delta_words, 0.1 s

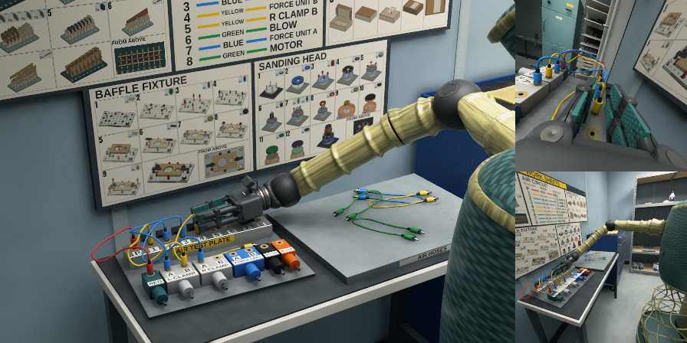R -151 844 1617, -90 12 -41, -42 0 91, 25. Base. Camera 931, -1 41 91, 100 2 0

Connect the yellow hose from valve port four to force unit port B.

R right 2 up 1 away 1 tipaway 0 B500500500
